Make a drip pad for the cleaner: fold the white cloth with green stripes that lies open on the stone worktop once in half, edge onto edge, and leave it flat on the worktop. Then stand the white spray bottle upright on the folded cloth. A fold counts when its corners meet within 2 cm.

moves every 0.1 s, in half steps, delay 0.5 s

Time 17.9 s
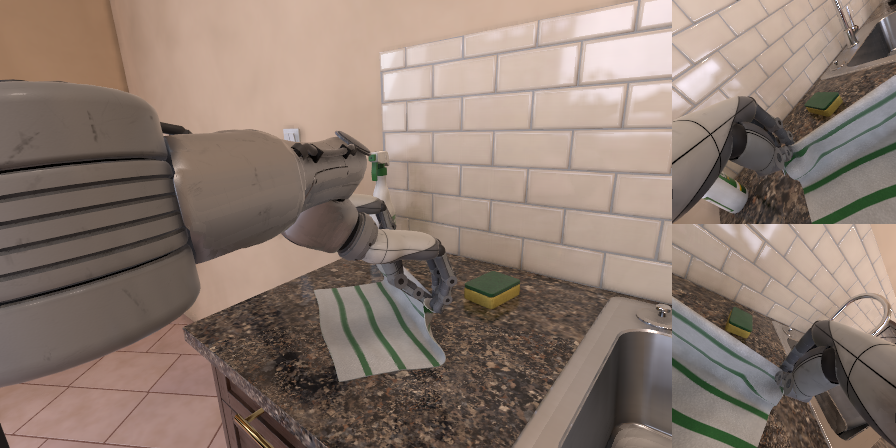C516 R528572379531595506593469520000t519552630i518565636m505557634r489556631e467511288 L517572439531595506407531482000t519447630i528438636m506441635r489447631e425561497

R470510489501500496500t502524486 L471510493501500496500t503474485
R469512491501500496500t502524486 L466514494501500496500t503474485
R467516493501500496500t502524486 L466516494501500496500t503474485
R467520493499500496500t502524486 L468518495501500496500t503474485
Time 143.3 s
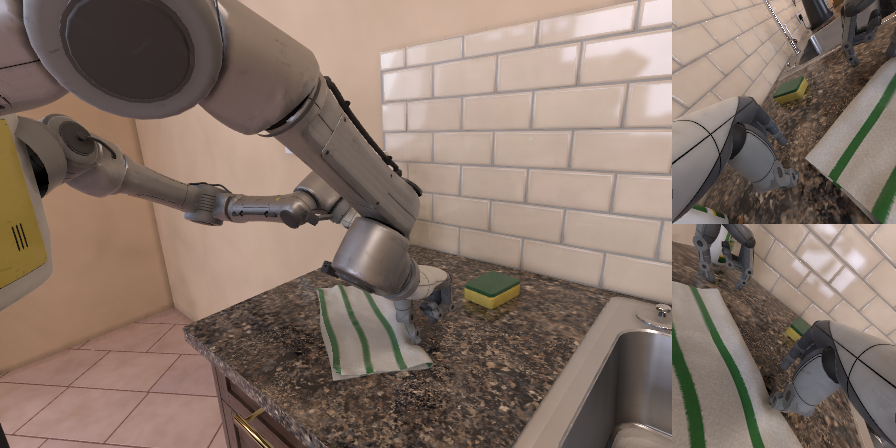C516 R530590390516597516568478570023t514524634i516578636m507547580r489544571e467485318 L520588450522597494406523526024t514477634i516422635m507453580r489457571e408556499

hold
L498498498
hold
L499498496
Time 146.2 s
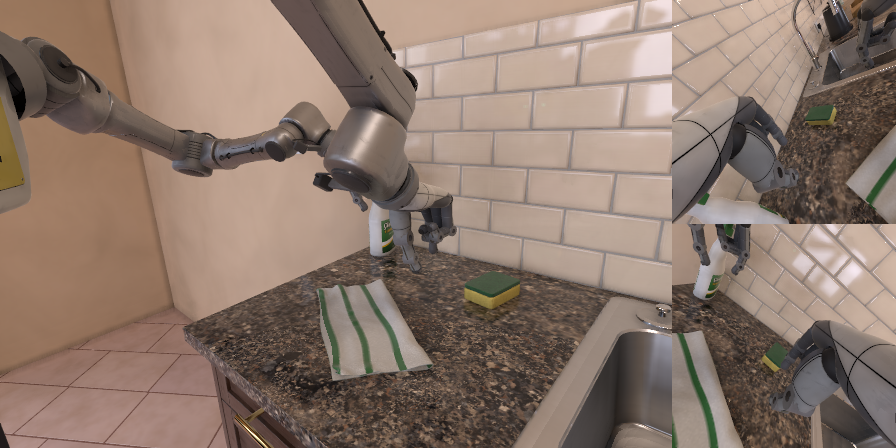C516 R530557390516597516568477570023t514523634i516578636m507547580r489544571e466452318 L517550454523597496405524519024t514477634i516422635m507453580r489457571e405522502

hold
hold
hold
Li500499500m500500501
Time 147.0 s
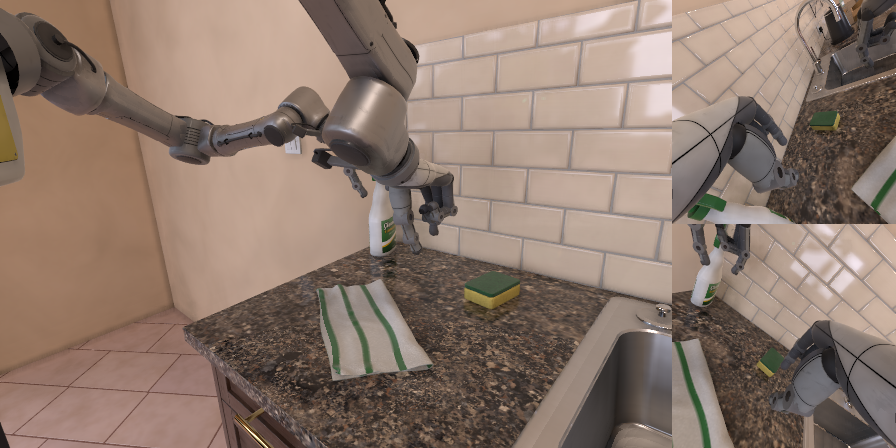C516 R530550390516597516568477570023t514523634i516578636m507547580r489544571e467445317 L518543454523597496405524519024t514477634i516422635m507453580r489457571e404514502

Lt497517497i507486497m499447524r499438536
Lm503470506r502457509
Li502496499m503484500r502480499
Lm502492500r501489499
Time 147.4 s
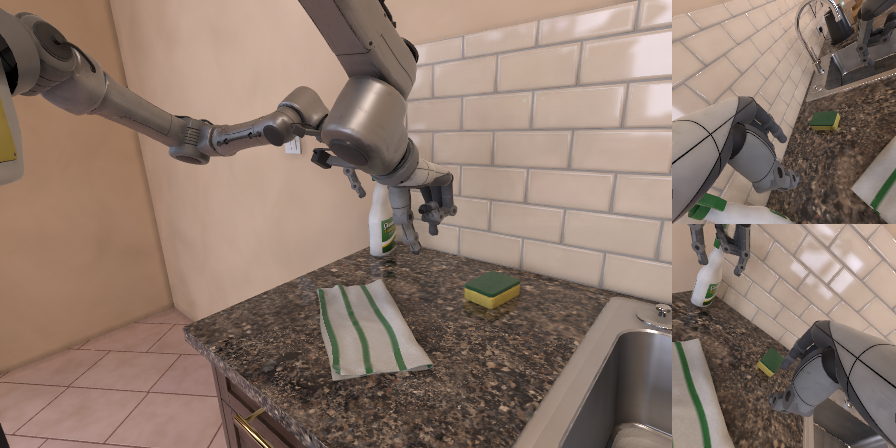C516 R530550390516597516568477570023t514523634i516578636m507547580r489544571e467445317 L517543454523597496405524519035t513484636i517412637m507453591r489458578e404514502

hold
L498496498t500498500i500503501m500502500r500501500
R493496484 L496486499500502500500t501494501i500508501m500507500r500506500
R491494469 L496474501500504502500t501491501i500511501m500510500r500509500
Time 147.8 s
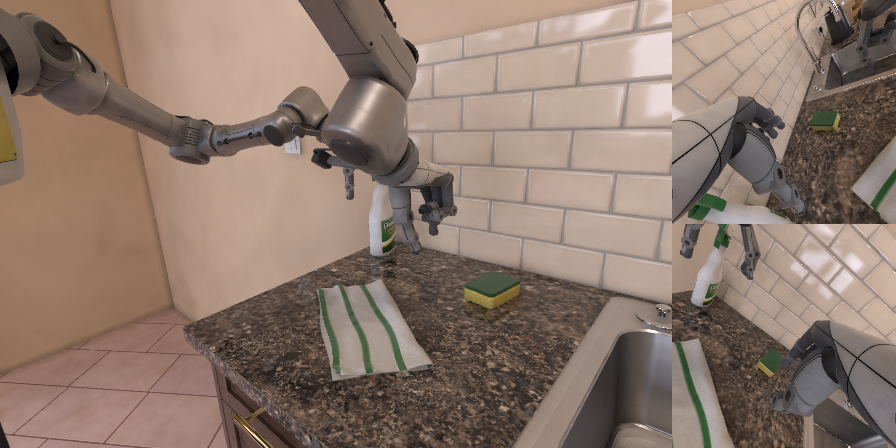C516 R530550390516597516568477570023t514523634i516578636m507547580r489544571e467445317 L517543454523597496405524519100t509509633i524389635m504395635r488397632e404514502

R487494450502500498500 L495460505501504504500t502490500i500511500m500510500r500510500
R479496438505500497500 L496448509503506505500t502490500i500510500m500510500r500510500
R474498422 L496440516503508507500t502491500i500510500m500510500r500510500
R470498413503500497500 L496436526502510509500t501496500i500504500m500505500r500510500
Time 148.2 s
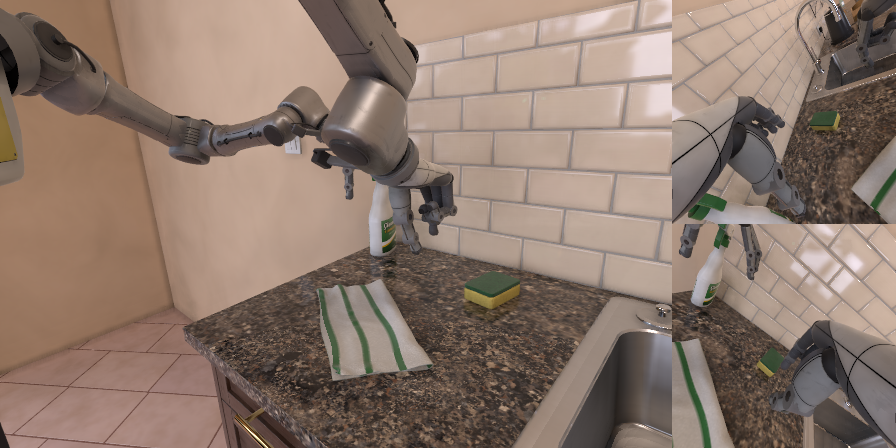C516 R530550390516597516568477570023t514523634i516578636m507547580r489544571e467445317 L518543454523597496405524519104t509509633i525388635m506388635r489387632e404514502

R465500408505498497500 L498434545504512511500t501496500i500504500m500505500r500504500
R460504403505498497500e476540372 L499436559504512511500t501497500i500503500m500504500r500504500
R459506399505500497500e465546371 L503444568504512511500t501496500
R458510396505500497500e454550375 L510456574504512511500i500501500m500501500
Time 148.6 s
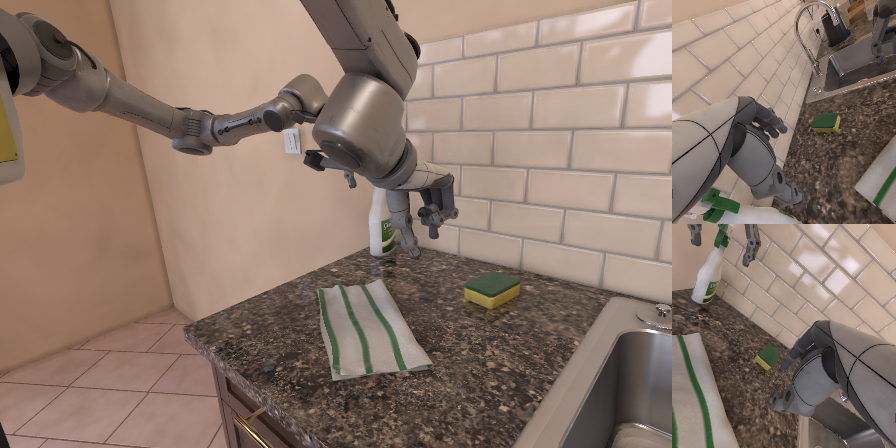C516 R527549381517597517568476570023t514523634i516578636m507547580r489544571e468447302 L517536456521598496405521522079t511497634i524402636m506401635r489400632e406507505

R458512402505498497500e449546390 L516470575504512509500t500490500i500506500m500503500
R463512410504498499500e447534408 L518482574502510509500t500499500i501500500m500501500
R469510421504500499500 L520494568502508509500i500499500
R472508432504500499500 L520500558505508507500m500499500
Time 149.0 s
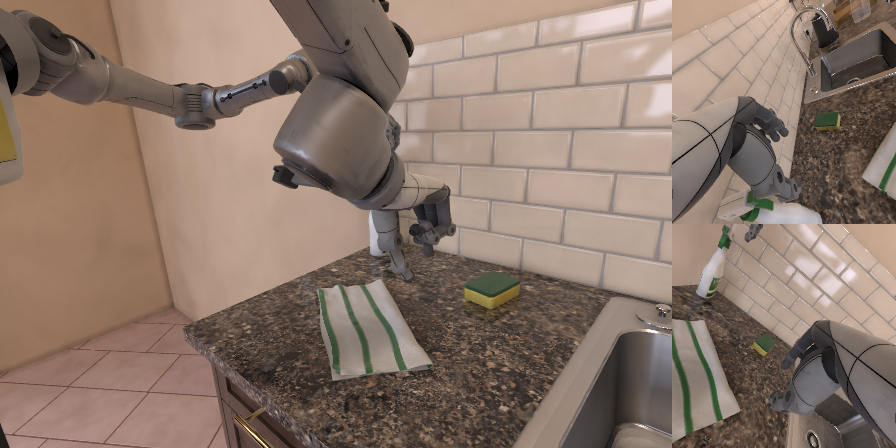C516 R521550362520596520566472569023t514523634i516578636m507547580r489544571e464453275 L517523465513599497406514531066t512491634i524409636m506409635r489408632e407492510

R477506448504500499500 L515504542505506505500
R483504459 L510506527503504505500
R489502475 L505502513
L501498504
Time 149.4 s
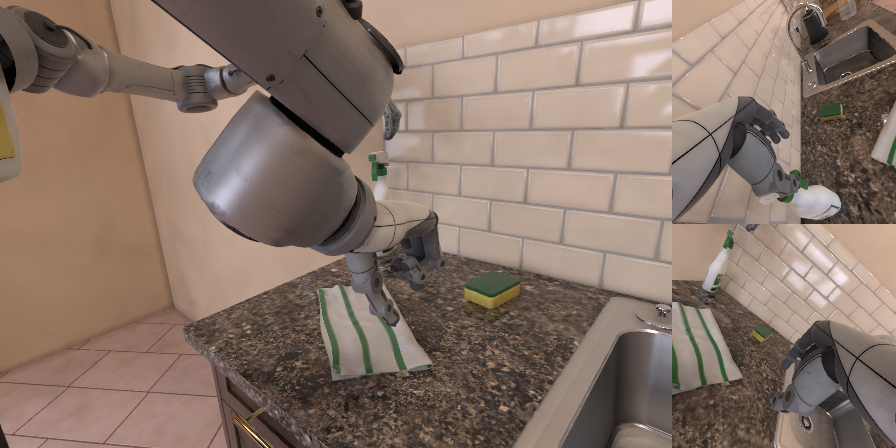C516 R513552342523595522565468569023t514523634i516578636m507547580r489544571e453462250 L520517481506600498408506539056t513484634i525413636m506411635r489410632e410483510

hold
hold
hold
hold
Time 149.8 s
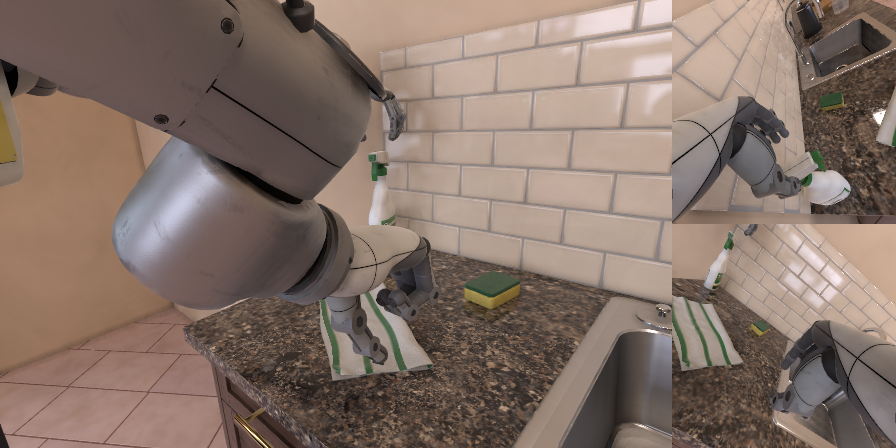C516 R508553330524594524565466568023t514523634i516578636m507547580r489544571e444465239 L524518491501600499410501544061t512488634i524411636m506411635r489410632e415483508

hold
hold
R498498500
hold
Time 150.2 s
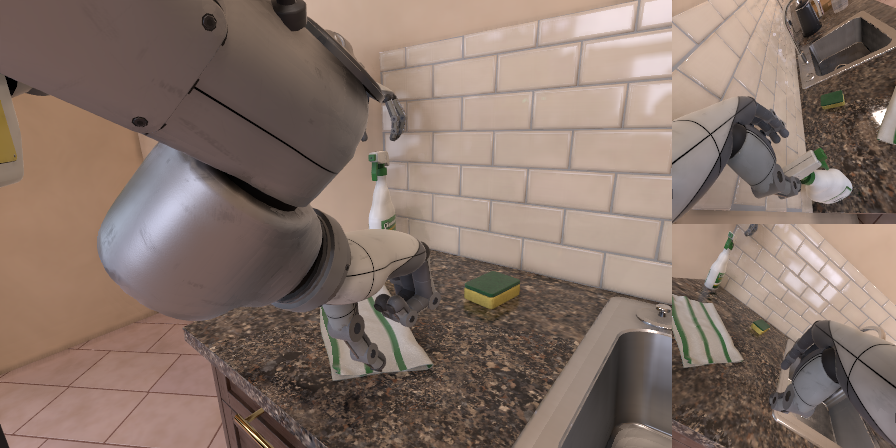C516 R508553329524594524565466568023t514523634i516578636m507547580r489544571e444465239 L525518492501600500410501544061t512488634i524411636m506411635r489410632e416483508

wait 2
L497508497500502500500t500499500i500501500m500501500r500501500
L497520497t500498500m500502500r500502500
L498530498t500497500m500501500r500503500
L498532498t501489499i500506499m500503499r500504500
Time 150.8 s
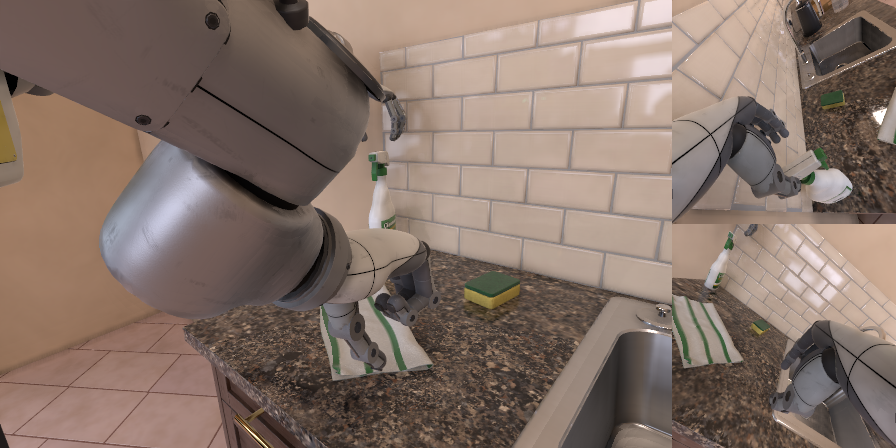C516 R508553330523594524565466568023t514523634i516578636m507547580r489544571e444464239 L524518492501600500410501544061t512488634i524411636m506411635r489410632e416483508

L497530497500500500500t500498500i500503500m500503500
L497526497t500497500i500502500m500502500r500504500
L497522497t501487498i500508499m500506500
L498516498t500498500i500503500m500502500r500503500
L498508498i501500500r500503500
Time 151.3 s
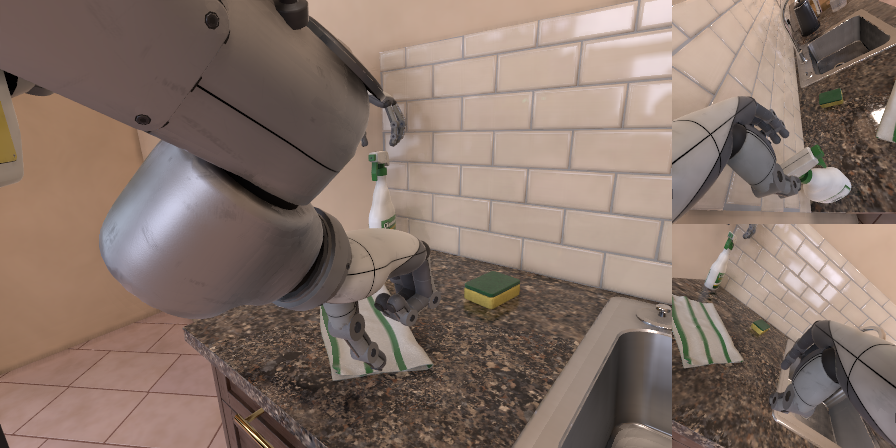C516 R508553330524594524565466568023t514523634i516578636m507547580r489544571e444464239 L524523492501600500410501544058t513486634i524411636m506412635r489412632e416485507

L499504496t499505501i500499500m500502500
Li500501500
L497498497
Lt500499500r500502500
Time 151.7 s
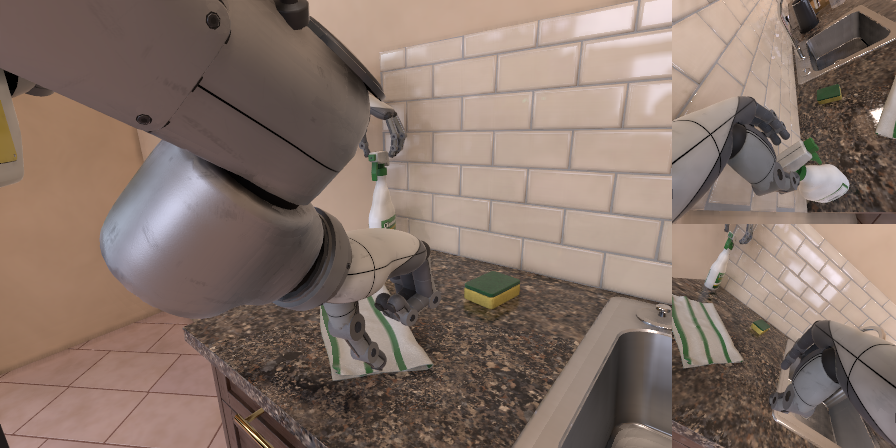C516 R508553330524594524565466568023t514523634i516578636m507547580r489544571e444464239 L524529492500600500410500544047t514479634i524417635m506415635r489416632e415488507

Lt501496500i500504500m500503500r500504500
Li500502500m500501500
Lt501484497i499508499m500504499
Lt500499500i500501500m500502500
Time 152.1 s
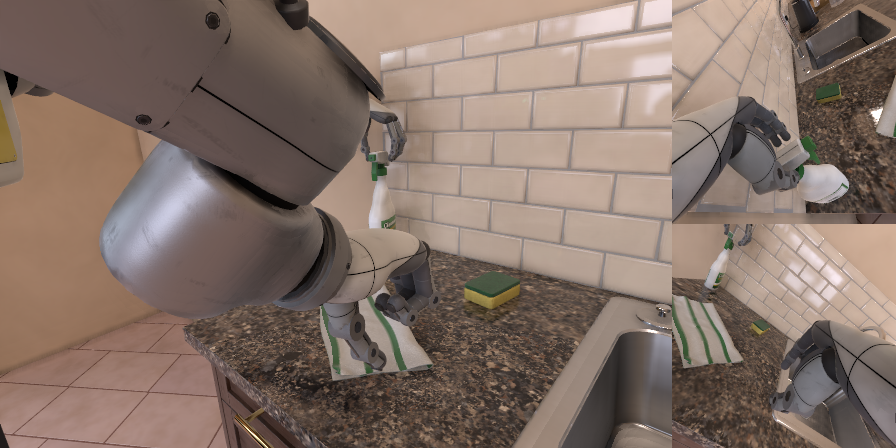C516 R508553330524594524565466568023t514523634i516578636m507547580r489544571e444464239 L525531492500600499410501544044t514479634i525419635m506419635r489419632e416489507

Lt500493499i500504500m500502500r500503500
Lt501486496i500509498m500505499r500505500
Lt502472491i499516496m500508498
Lt502472489i499516495m500509498
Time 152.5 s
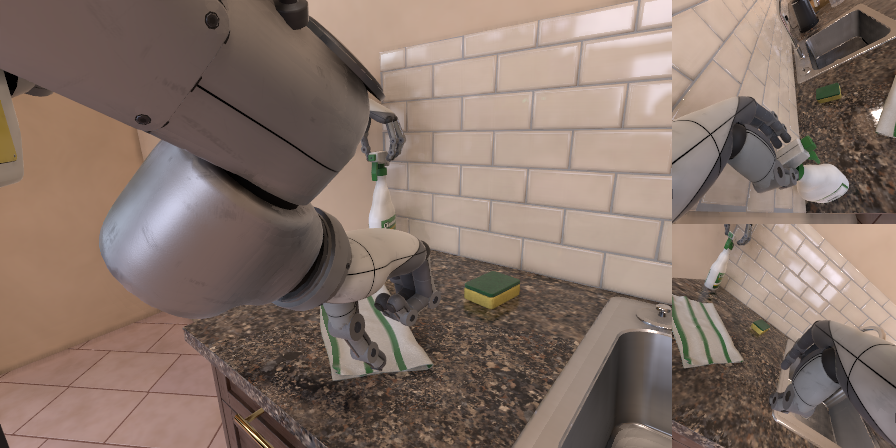C516 R508553330524594524565466568023t514523634i516578636m507547580r489544571e444464239 L525531492500600499410501544038t514475634i525422635m506421635r489423632e415489507

Lt501483494i499511497m500504499r500505498
Lt501482494i498514496m500506499r500506498
Lt502473489i498519494m500509498r500506498
Lt502471487i498520493m500509497
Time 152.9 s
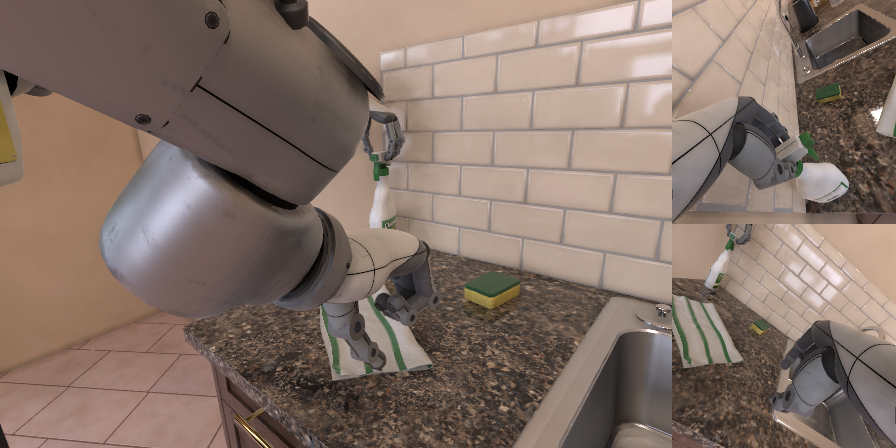C516 R508553330524594524565466568023t514523634i516578636m507547580r489544571e444464239 L525531492500600500410501544021t516465632i524428634m506426634r489426632e415489507

Lt503469486i498521493m500510497
Lt503469486
Lt503468486
Lt503468486
Lt503468486
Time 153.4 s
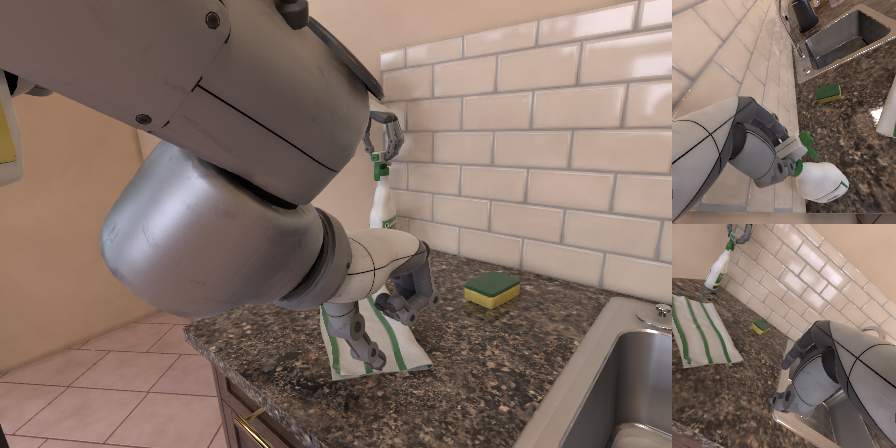C516 R508553330524594524565466568023t514523634i516578636m507547580r489544571e444464239 L525531492500600499410501544018t516464632i525430634m506429634r489428631e415489507

Lt503468485
Lt503468485r500504499
Lt503468485
Lt503468485
L497496497t503468485
L497492497t503468485
L498486498t503468485m499510496
L498480498t503468485
L497474495t503468485
L495470493t503468485m500510496
L494468492t503468485
L494466490t503468485
L492470488t503468485
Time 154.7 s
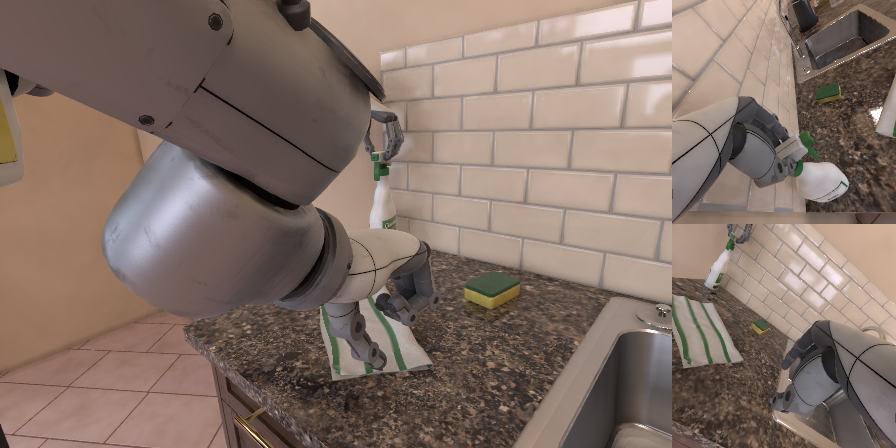C516 R508553330523594524565466568023t514523634i516578636m507547580r489544571e444464239 L525530492500600499410500544018t516464633i524430635m506429635r489428631e415488507

L493476486t503468485
L494482490t502468485
Lt502468485
Lt502468485
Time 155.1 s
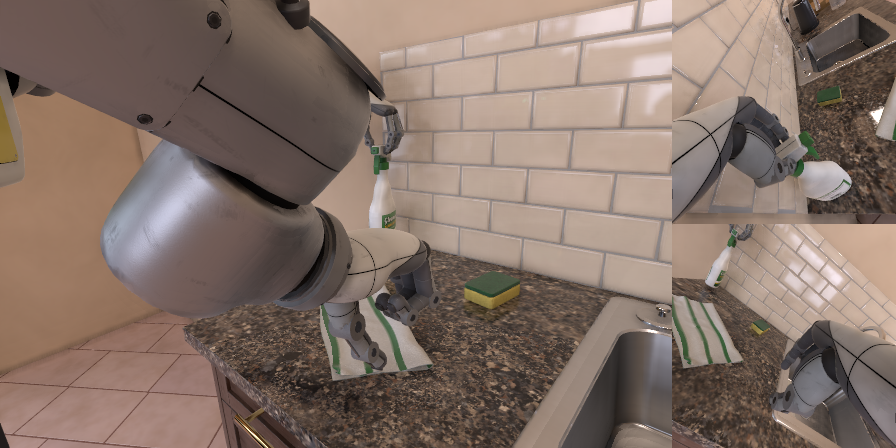C516 R508553330524594524565466568023t514523634i516578636m507547580r489544571e444464239 L525526491500600499410501544018t516464633i524430635m506429635r489429631e415487507

Lt502468485
Lt502468485
L495490493t502468485
L494488488t502468485
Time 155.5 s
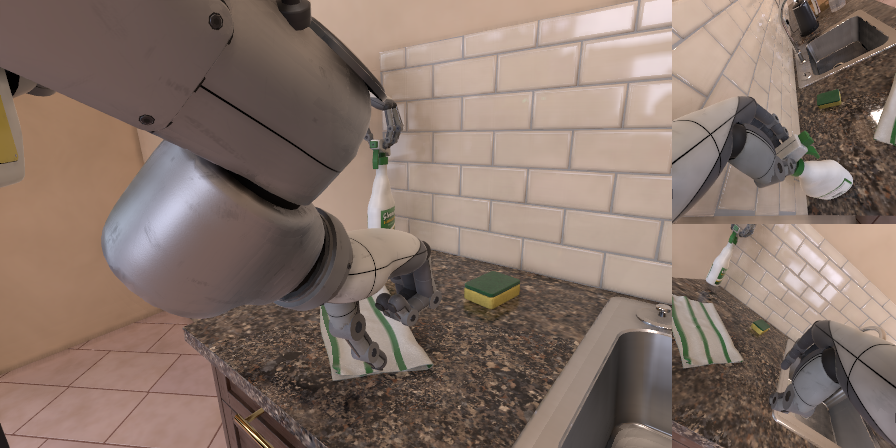C516 R508553330523594524565466568023t514523634i516578636m507547580r489544571e444464239 L524523489500600499410500544018t516464633i524430635m506429635r489429631e415485507

L492486480500498500500t502468485
L490486473t502468485
L489488465500498500500t502468485r500503500
L489488459t502468485
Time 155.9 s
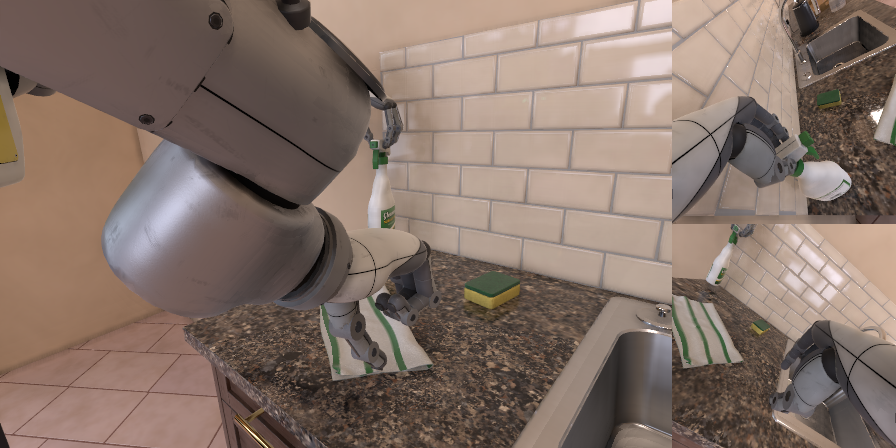C516 R508553330523594524565466568023t514523634i516578636m507547580r489544571e444464239 L524523489500600499410501544018t516464633i524430635m506429635r489429631e415485508

L487488450500496500500t502468485
L486490446t502468485m500511495r500505499
L485490441500496500500t502468485
L485490437500494500500t502468485
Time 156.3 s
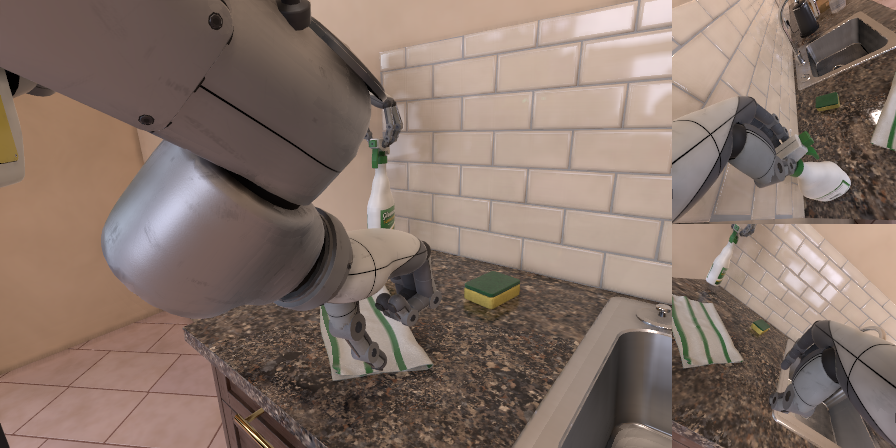C516 R508553330523594524565466568023t514523634i516578636m507547580r489544571e444464239 L523522486500600499410500543018t516464633i524430635m506429635r489429631e415485508

L482488432500494498500t502468485
L481488428500496498500t502468485
L480490426500496500500t502468485
L480492424500494500500t502468485
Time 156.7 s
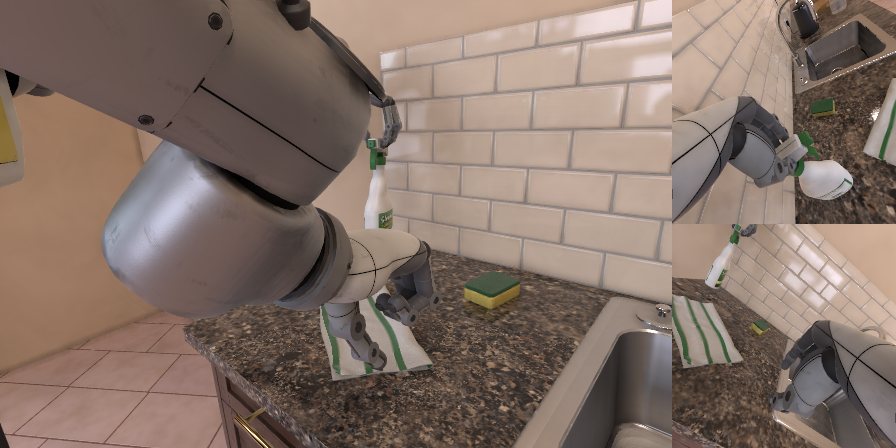C516 R508553330523594524565466568023t514523634i516578636m507547580r489544571e444464239 L521521475500600499409500541018t516464633i524430635m506429635r489429632e414486508

L481492422500494500500t502468485
L481492422500494500500t502468485
L481494422500496500500t502468485
L481494422500496500500t502468485
